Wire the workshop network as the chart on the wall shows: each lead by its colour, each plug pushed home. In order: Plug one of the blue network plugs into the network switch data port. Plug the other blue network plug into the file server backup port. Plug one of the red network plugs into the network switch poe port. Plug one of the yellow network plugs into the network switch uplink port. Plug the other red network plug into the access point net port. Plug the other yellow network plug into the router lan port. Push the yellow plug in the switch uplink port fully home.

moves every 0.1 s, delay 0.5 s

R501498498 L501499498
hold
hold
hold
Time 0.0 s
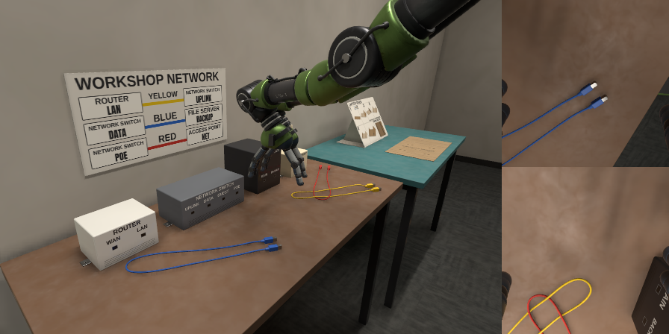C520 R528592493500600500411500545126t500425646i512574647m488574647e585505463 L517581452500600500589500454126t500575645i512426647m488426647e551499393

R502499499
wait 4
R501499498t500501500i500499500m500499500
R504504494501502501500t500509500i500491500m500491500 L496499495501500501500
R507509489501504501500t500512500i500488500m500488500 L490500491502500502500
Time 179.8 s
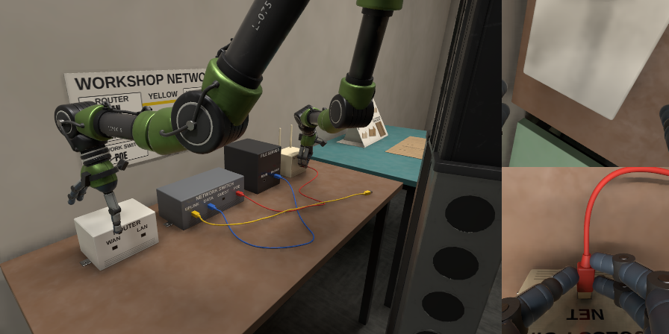C520 R562613568492600500444496417009t500486644i512513646m488513646e574537471 L403590416470594516584534457126t500575645i512426647m488426647e482524375

R498499502t500525486
R497499503
R496499504
R495499505
R495499505
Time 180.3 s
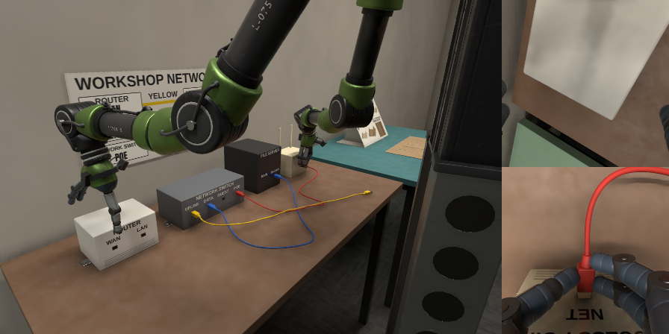C520 R562613568492600500444496417007t500487644i512512645m488512646e574537471 L403590416470594516584534457126t500575645i512426647m488426647e482524375

R494498506
R494498506
R493499507
R492499507
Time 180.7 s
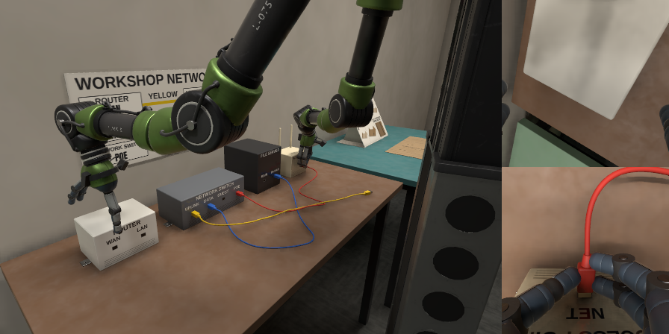C520 R561613569492600500444496417007t500488644i512512646m488512646e573536472 L403590416470594516584534457126t500575645i512426647m488426647e482524376

R491499508
R492499507
R493498506
hold
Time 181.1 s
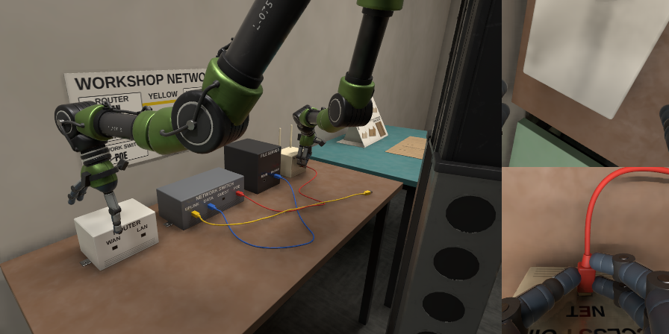C520 R561613569493600499444495418007t500488643i512512646m488512646e573536473 L403590415470594516584534457126t500575645i512426647m488426647e482524376

hold
hold
R495499505
R496499503
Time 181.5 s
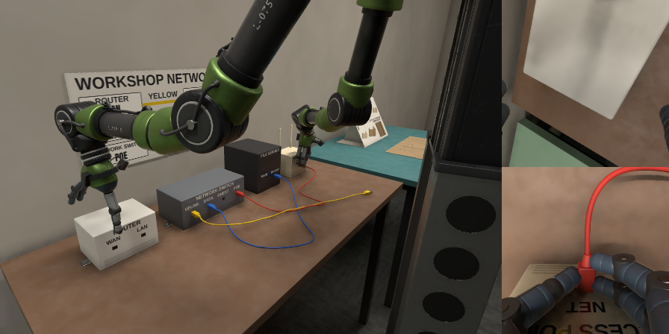C520 R560613570493600499444495417007t500488643i512512646m488512646e573536474 L403590415470594516584534457126t500575645i512426647m488426647e482524376

R497499502
R498499501
R499499500
R500499499
R501499498
hold
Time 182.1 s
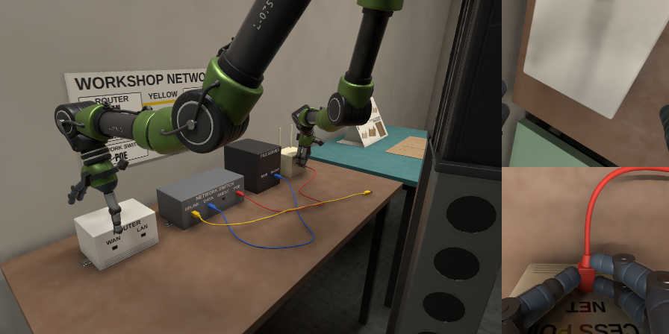C520 R560613570493600500444496417007t500488643i512512646m488512646e573536474 L403590415470594516584534457126t500575645i512426647m488426647e482524376

hold
hold
R501499498
R502499497t500522488i500482491m500482491
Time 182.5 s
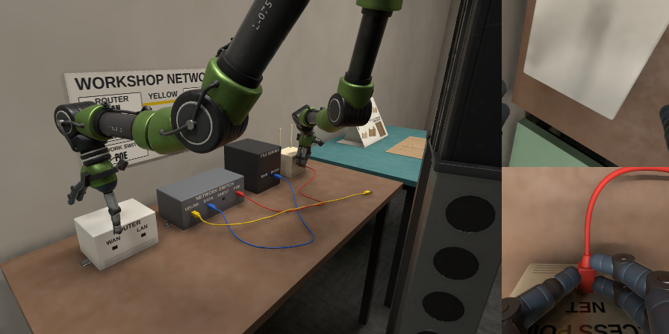C520 R560613570492600500444496417007t500488643i512512646m488512646e573536473 L403590416470594515584534457126t500575645i512426647m488426647e482524376

Rt500517492i500486494m500486494
Rt500518492i500485494m500485494
R503499496t500521489i500483492m500483492
Rt500524487i500481491m500481491
Rt500525486i500480490m500480490
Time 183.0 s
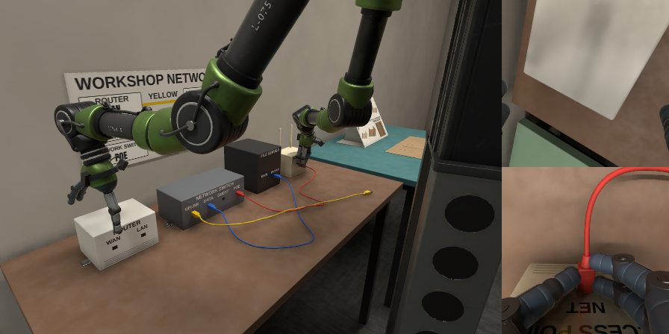C520 R560613570492600500444496417007t500488643i512512646m488512646e573536472 L403590416470594515584534457126t500575645i512426647m488426647e482524375

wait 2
R502499497t500522488i500483492m500482491
R501499498t500510495i500493497m500492496
Rt500496501i500505501m500504500
Rt500491502i500509501m500509501
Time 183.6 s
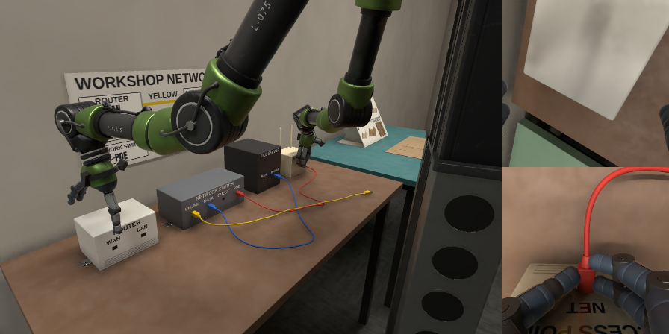C520 R560613570492600501444496417007t500487644i512511645m488512646e573537472 L403590416470594515584534457126t500575645i512426647m488426647e482524375

Rt500490502i500510501m500509501
hold
Rt500497500i500502500m500502500
Rt500500499
Rt500501500
hold
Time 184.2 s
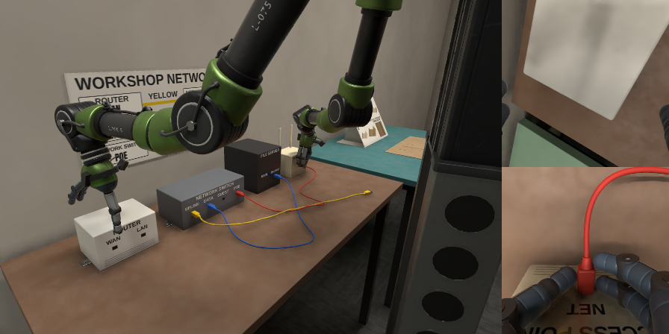C520 R561613569492600500444496417022t500480645i512519646m488519646e573536472 L403590416470594516584534457126t500575645i512426647m488426647e482524375

R501498499
R502496498
R503492497
R505487495
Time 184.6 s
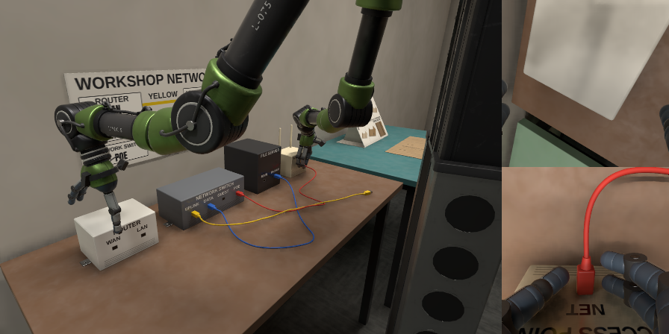C520 R561613569492600500444496417026t500478645i512521647m488521647e573536472 L403590416470594515584534457126t500575645i512426647m488426647e482524375

R508483493500501500500
R511482491500504500500
R515484490500508500500
R518488489500513500500
R520492487500517500500
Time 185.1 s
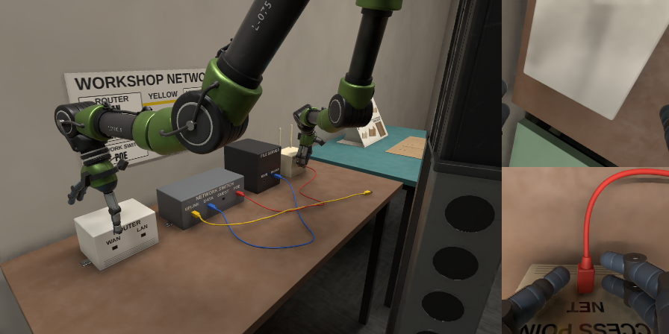C520 R561611569492600500444496417026t500478646i512521647m488521647e574537471 L403590416470594515584534457126t500575645i512426647m488426647e482524375

R520494487500520500500
R521497487500522500500
R521498487499523500500
R521498487499524500500
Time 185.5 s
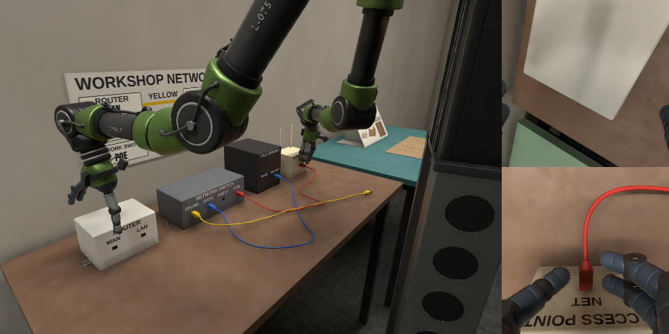C520 R566606566492600501436496423026t500478646i512521647m488521647e575538467 L403590416470594516584534457126t500575645i512426647m488426647e482524375

R521498487499524500500
R522499486500524499500
R522500486500524499500
R521500485500524499500
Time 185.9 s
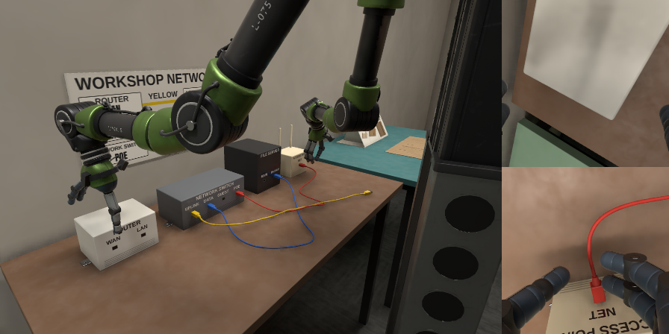C520 R572605562492600503421496438026t500478646i512521647m488521647e576538465 L403590416470594516584534457126t500575645i512426647m488426647e482524375

R521501485499524500500
R521501484499524500500
R521502484499523500500
R521503483500523500500
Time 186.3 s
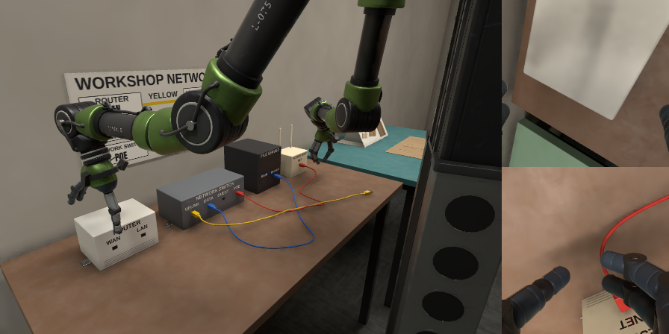C520 R579605558493600505408496462026t500478646i512521647m488521647e576538463 L403590416470594515584534457126t500575645i512426647m488426647e482524375

R521503483500523500500
R520503482499524500500
R520503481499524500500
R520503481499524500500
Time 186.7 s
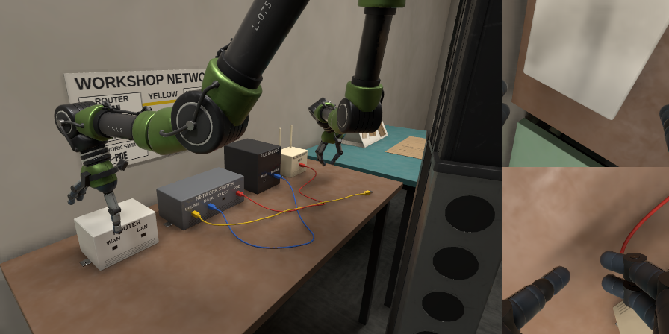C520 R585605553495600506401495488026t500478646i512521647m488521647e577538462 L403590416470594516584534457126t500575645i512426647m488426647e482524375

R520503481499524500500
R520502482500524500500
R520503482499524500500
R520503482499523500500
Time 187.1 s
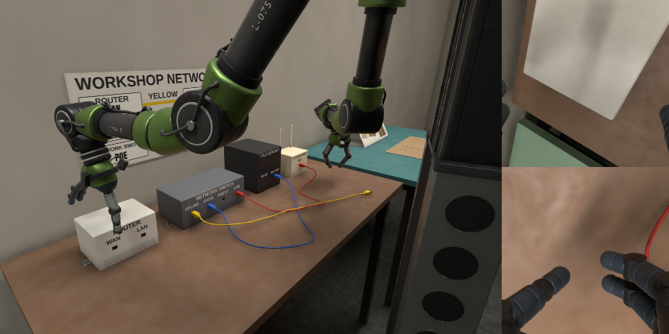C520 R592606548496600507401495514026t500478646i512521647m488521647e578538461 L403590416470594516584534457126t500575645i512426647m488426647e482524375

R520503481499523500500
R520503480500523499500
R519504479500523500500
R519505477500522500500
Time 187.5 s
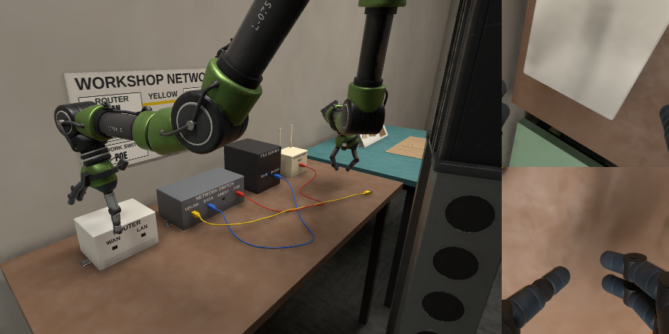C520 R598607542498600507409495540026t500478646i512521647m488521647e578539459 L403590416470594516584534457126t500575645i512426647m488426647e482524375

R518507475499521500500
R517509472499519500500
R516510469499518500500
R515510469500516500500
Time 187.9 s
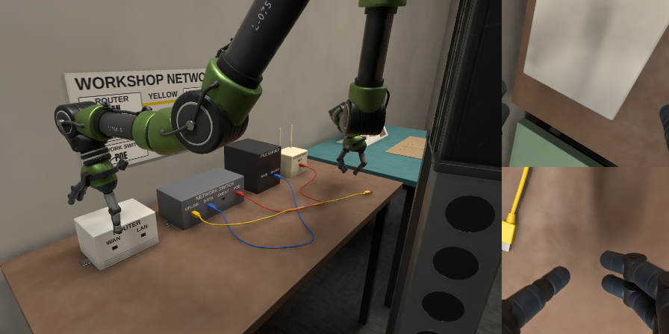C520 R605609535500600507424495565026t500478646i512521647m488521647e579539458 L403590416470594516584534457126t500575645i512426647m488426647e482524375

R513509471500515500500
R510508476500512500500
R507506483500509500500
R505504489500506500500
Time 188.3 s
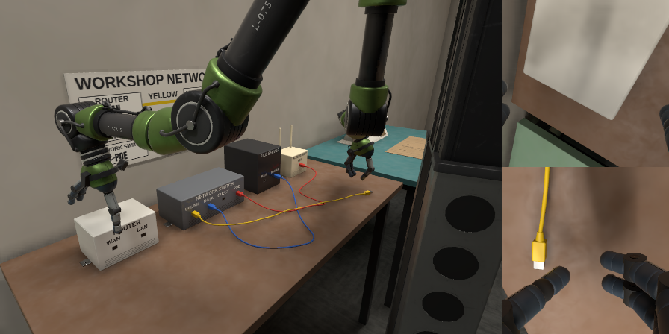C520 R610612527501600506438496578026t500478646i512521647m488521647e579539455 L403590416470594516584534457126t500575645i512426647m488426647e482524375

R503502494
hold
hold
hold
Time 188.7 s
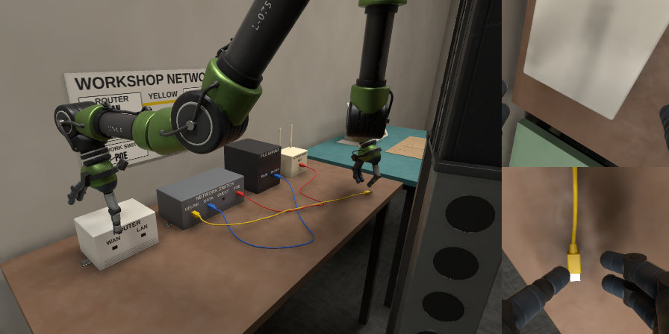C520 R614615519502600506451495587026t500478646i512521647m488521647e578539451 L403590416470594516584534457126t500575645i512426647m488426647e482524375

R501502500
R502506500499499500500t500504498i500497499m500497499
R503511501t500502500i500498500m500498500
R504516501499498499500t500505499i500497499m500497499
R504516501t500509497i500493498m500493498
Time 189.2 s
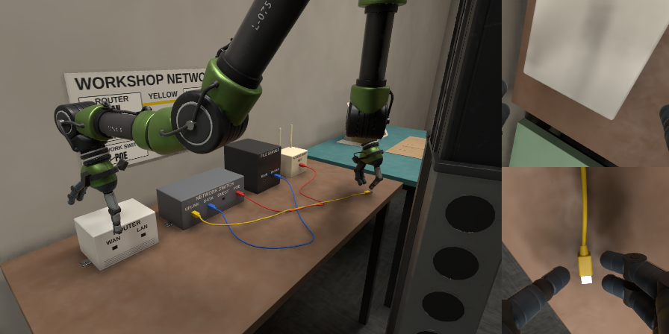C520 R614615518502600506453495588026t500478646i512521647m488521647e578539450 L403590416470594516584534457126t500575645i512426647m488426647e482524376

R503515501t500501500i500499500m500499500
R502511500t500496501i500502501m500502501
R501509500t500494502
R501507499
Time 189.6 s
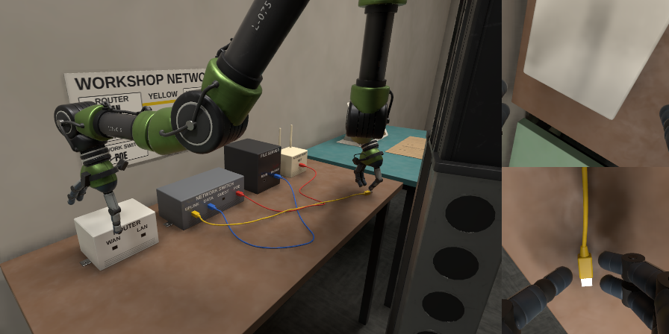C520 R615618518502600505452496588021t500481645i512519646m488519646e578539452 L403590416470594516584534457126t500575645i512426647m488426647e482524376

R501505499
hold
hold
hold
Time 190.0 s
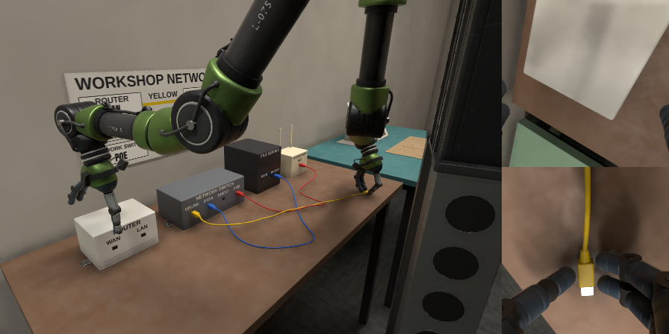C520 R615623519503600505451497587020t500481645i512518646m488518646e579539453 L403590416470594516584534457126t500575645i512426647m488426647e482524376

Rt500503500i500496500m500496500
hold
Rt500503500i500496500m500496500
Rt500503500i500496500m500496500
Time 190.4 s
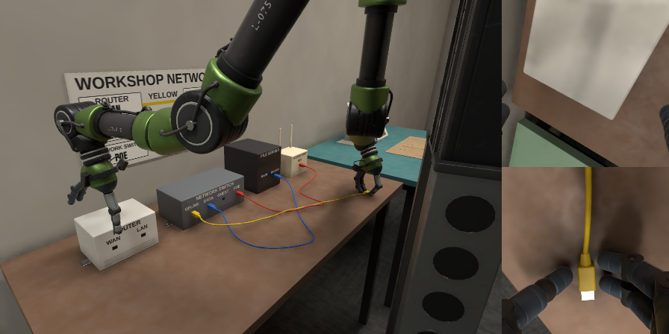C520 R615623518503600505451497587021t500480645i512519646m488519646e579539454 L403590415470594516584534457126t500575645i512426647m488426647e482524375

Rt500503500
Rt500503501
Rt500501500
Rt500504499i500497499m500497499
Rt500505498i500495498m500496498
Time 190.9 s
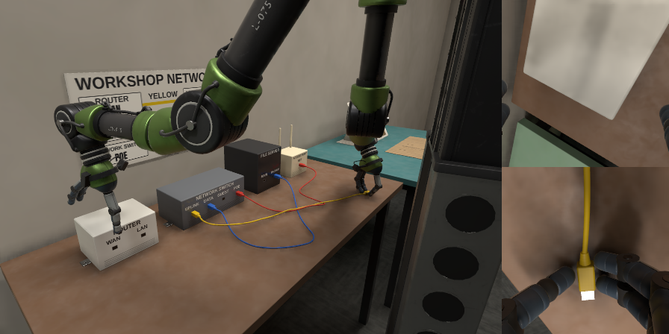C520 R615624518503600505451497587013t500484645i512514646m488514646e579539454 L403590416470594516584534457126t500575645i512426647m488426647e482524376

Rt500506498i500494498m500494498
hold
Rm500496499
hold
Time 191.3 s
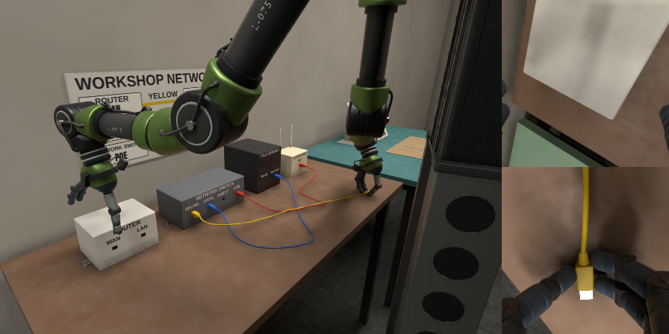C520 R615623518503600505451497587012t500484645i512514647m488513647e579539454 L403590416470594516584534457126t500575645i512426647m488426647e482524376

hold
Rt500508497i500494498m500494498
R500501499i500493498m500493498
R500500499
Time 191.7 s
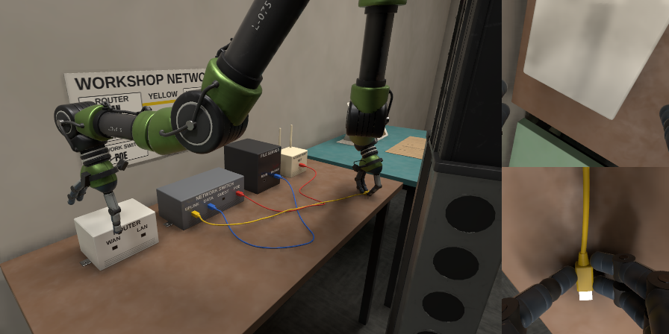C520 R615624518503600505451497587011t500485645i512513646m488513646e579539454 L403590416470594516584534457126t500575645i512426647m488426647e482524376

R500498499t500508497
R500496499
R500492499t500507498i500494498m500495498
R499488500501498500500t500505498i500495498m500496498
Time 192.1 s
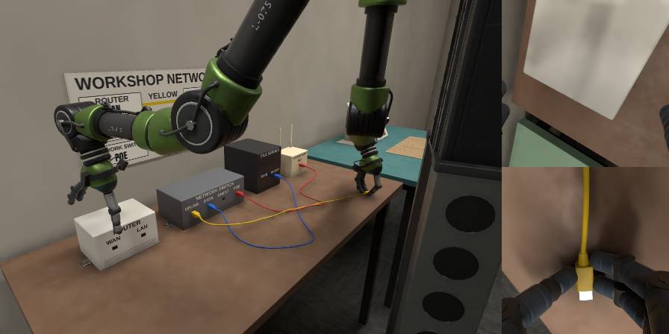C520 R615624518503600505451497587010t500485645i512513646m488512646e579539454 L403590416470594516584534457126t500575645i512426647m488426647e482524376

R496484502500496500500
R491482504500492500500
R485481507500487500500
R480480508500483500500
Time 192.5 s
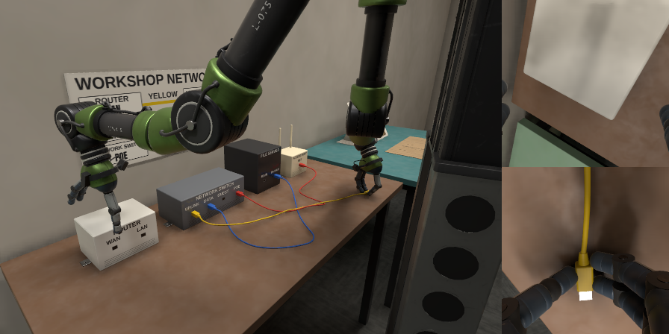C520 R615622518503600505451497587010t500485645i512513647m488512647e579539453 L403590416470594515584534457126t500575645i512426647m488426647e482524376

R476480509500480499500
R474480510500478499500
R472480511501477499500
R471481510501477500500
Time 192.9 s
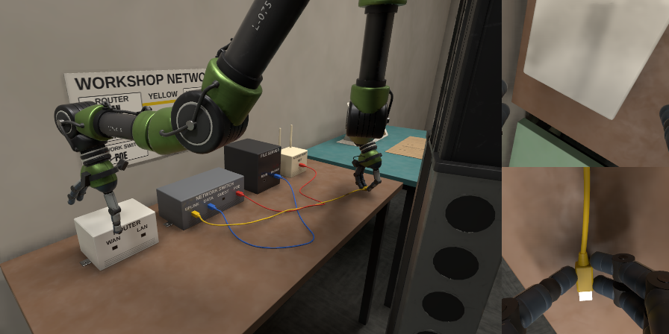C520 R613617520502600505445497583011t500485645i512513647m488512646e578539451 L403590416470594516584534457126t500575645i512426647m488426647e482524376

R469482508501477500500
R467484505501477500500
R464486501501477499500
R461487498501477500500
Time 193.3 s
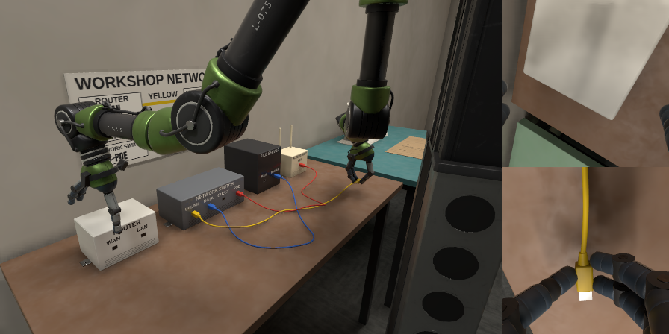C520 R603610524502600506424498566011t500485645i512513647m488512646e577539448 L403590416470594515584534457126t500575645i512426647m488426647e482524376

R460487495502477500500
R459487494502477500500
R459487493502477500500t500506498i500494498
R458488494502477501500i500495498
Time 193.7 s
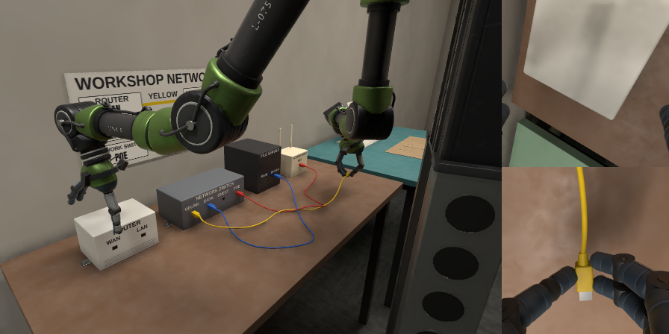C520 R592605526502600507410498544011t500485645i512513647m488512646e578539444 L403590416470594515584534457126t500575645i512426647m488426647e482524375

R458489494502477501500i500494498
R458490493502477501500t500507497m500494498
R458490491502477500500t500508497i500493497
R457491486501478500500
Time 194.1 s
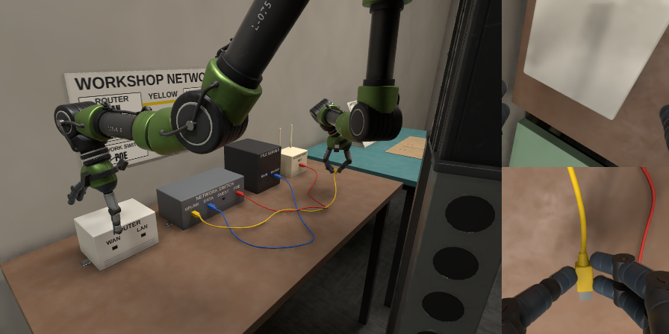C520 R580601525501600509403498523011t500485645i512513646m488513646e580538439 L403590416470594515584534457126t500575645i512426647m488426647e482524375

R455491480501478501500
R454492473501478501500
R453493468501478502500
R453494464501478502500
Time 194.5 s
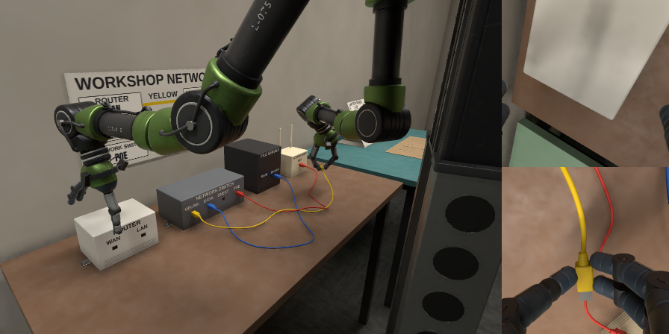C520 R564598523498599511400499494010t500485644i512512646m488512646e584538437 L403590416470594515584534457126t500575645i512426647m488426647e482524375

R453494463501478502500
R454494461501479501500
R454494460500479501500
R455494458500480501500
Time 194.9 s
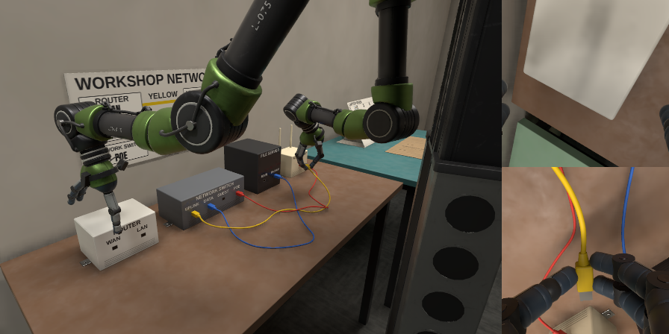C520 R551596516495599512404499472010t500485644i512512646m488512646e590537436 L403590416470594515584534457126t500575645i512426647m488426647e482524376

R456496457500481501500
R459498455499483501500
R462501454499485501500
R463502452499486501500
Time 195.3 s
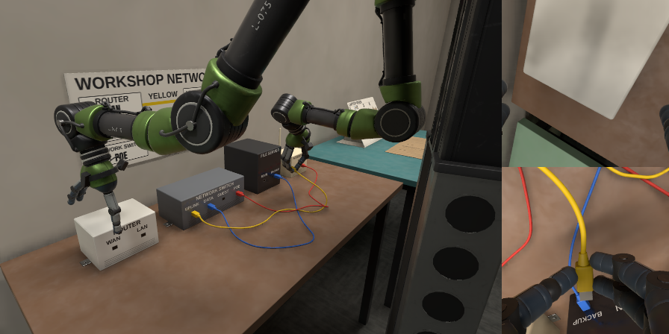C520 R535594504492599512413499450010t500485644i512512646m488512646e595537439 L403590415470594516584534457126t500575645i512426647m488426647e482524375

R464503451499486501500
R464503450498486501500
R465504449498486501500
R465504449498487501500
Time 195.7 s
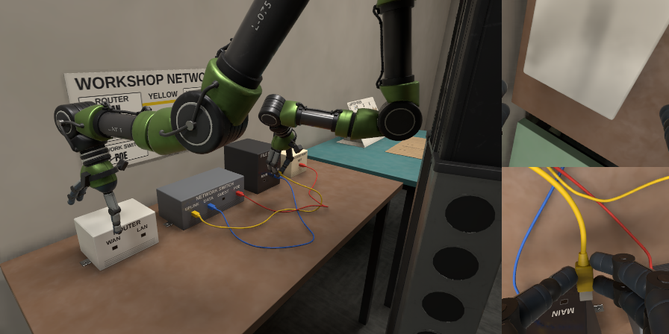C520 R521593490490599510425499434010t500485644i512512646m488512646e596537445 L403590416470594516584534457126t500575645i512426647m488426647e482524376

R466505450498488501500
R468507450498489502500
R469509449497491502500
R470510449497492502500
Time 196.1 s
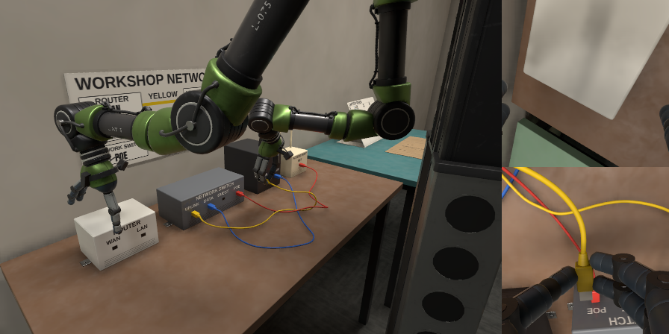C520 R509594474487599508437498423010t500485644i512512646m488513646e591538450 L403590416470594516584534457126t500575645i512426647m488426647e482524375

R471511449497494501500
R472510452497495501500
R474510455497496500500
R478508463
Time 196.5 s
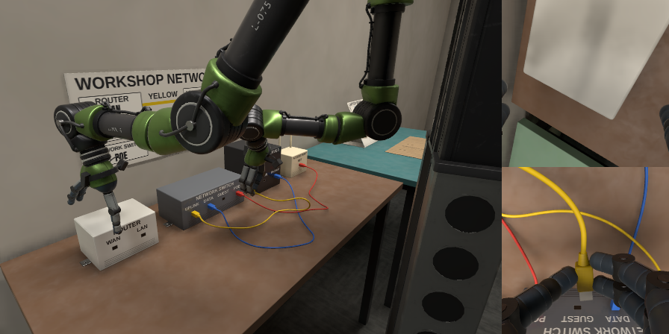C520 R498596458485599505447496415010t500485644i512512646m488512646e583539452 L403590415470594516584534457126t500575645i512426647m488426647e482524375

R483506473498498499500
R489504483
R495502491499499500500t500505499i500495498m500496499
hold
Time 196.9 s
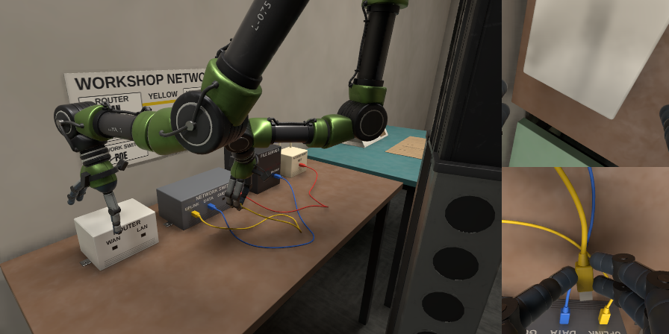C520 R487600441485599501453493412010t500485644i512512646m488512646e572539449 L403591415470594516584534457126t500575645i512426647m488426647e482524375

hold
hold
hold
hold
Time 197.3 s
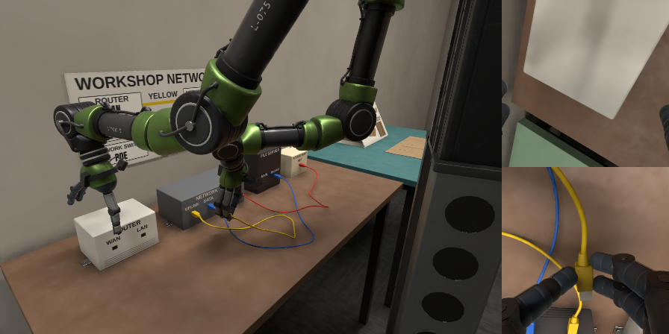C520 R483602435485599500454493411010t500485644i512512646m488513646e565538447 L403591415470594516584534457126t500575645i512426647m488426647e482524375

R501500501
R501500502
hold
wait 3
B501503500
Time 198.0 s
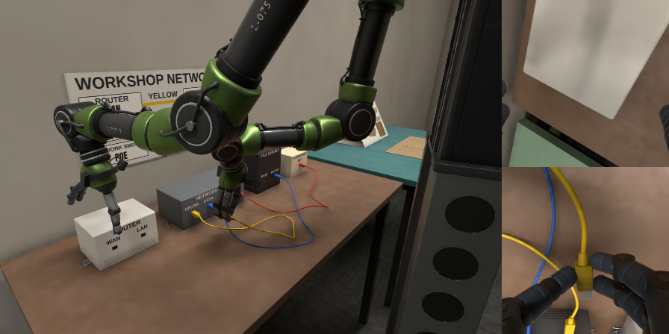C520 R483602435485599499454492411011t500485645i512513646m488513646e565538447 L403591415470594516584534457126t500575645i512426647m488426647e482524375

B504514500
B508528500
B512541500
B515550500
B517554500
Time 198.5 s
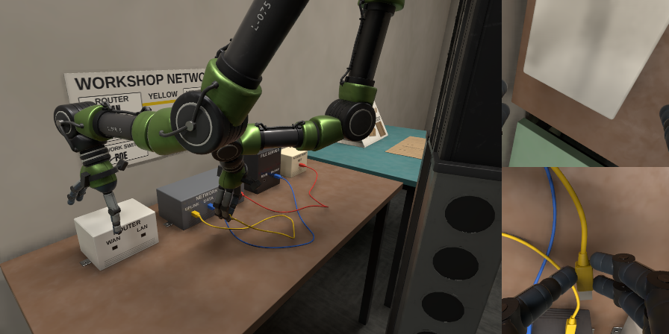C520 R483602435485599499454492411011t500485645i512513646m488513646e565538447 L403590415470594515584534457126t500575645i512426647m488426647e482524375

B516553500
B514546500
B511536499
B507522500
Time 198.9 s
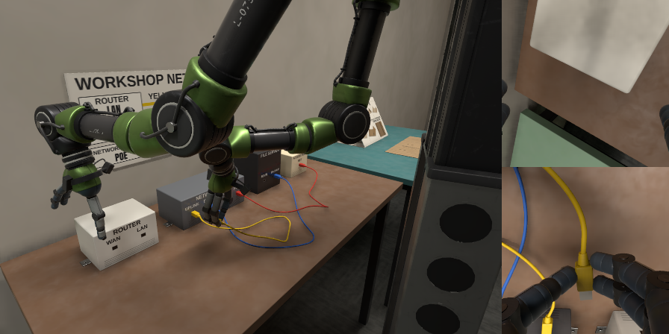C520 R469602421485599499454492411011t500485645i512513646m488513646e554538435 L390591401470594515584534457126t500575645i512426647m488426647e471524363

hold
hold
hold
hold
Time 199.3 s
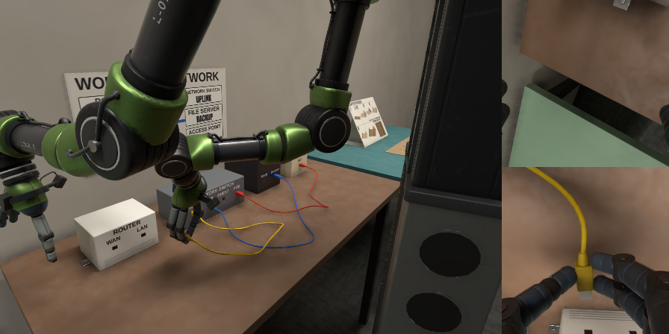C520 R456602407485599500454493411011t500485645i512513646m488513646e540538420 L376591387470594516584534457126t500575645i512426647m488426647e457524349

hold
hold
hold
hold
